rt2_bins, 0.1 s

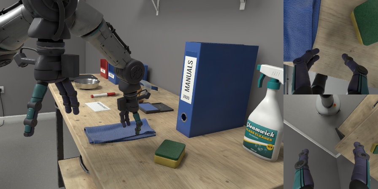R 326 21 202, 0 0 -100, 0 100 0, 83, tips 0 -50 96, 8 49 97, -8 49 97. L 349 321 74, 3 17 -98, 81 -58 -8, 43, tips 0 28 96, 8 -27 97, -8 -27 97. Camera 550 -258 337, -28 92 -26, 95 31 6

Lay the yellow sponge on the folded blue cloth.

0 128 128 128 128 128 128 0 128 128 128 128 128 128 128 128 128 143 128 129 128 124 141 101 128 131 128 128 125 128 128 126 128
